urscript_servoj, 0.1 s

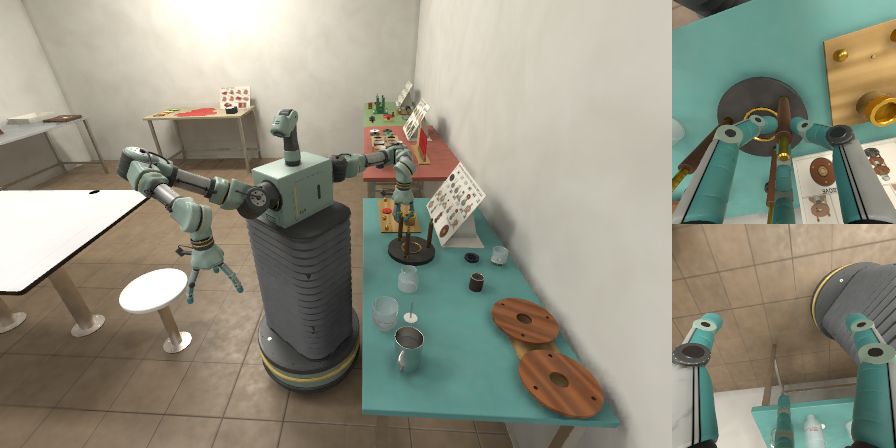R joints 38 133 -48 137 -90 78 80, 172 -471 219, 0 0 -100, 0 100 0, 142, tips 0 -82 147, 71 41 147, -71 41 147. L joints 77 81 -72 137 -127 117 161, 306 358 142, -1 0 -100, -80 59 0, 18, tips 0 16 147, 15 -8 147, -15 -9 147. Torso joints 257. Base. Camera 981 -751 867, -61 62 -50, 73 68 -4
servoj([0.6656, 2.3215, -0.8353, 2.3998, -1.5622, 1.3648, 1.4034]) # right
rq_move(0) # right
set_thumb([0.000, -0.082, 0.147]) # right
set_index([0.071, 0.041, 0.147]) # right
set_middle([-0.071, 0.041, 0.147]) # right
servoj([1.3433, 1.4050, -1.2487, 2.3963, -2.2110, 2.0505, 2.8044]) # left
rq_move(223) # left
set_thumb([0.000, 0.016, 0.147]) # left
set_index([0.015, -0.008, 0.147]) # left
set_middle([-0.015, -0.009, 0.147]) # left
set_torso([0.257])
set_base([0.000, 0.000, 0.0000])

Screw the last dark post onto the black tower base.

servoj([0.6648, 2.3207, -0.8348, 2.3996, -1.5627, 1.3649, 1.4042]) # right
servoj([1.3434, 1.4036, -1.2489, 2.3937, -2.2115, 2.0503, 2.8000]) # left
rq_move(251) # left
set_thumb([0.000, 0.009, 0.144]) # left
set_index([0.007, -0.003, 0.143]) # left
set_middle([-0.007, -0.004, 0.143]) # left
set_base([0.000, 0.000, -0.0002])
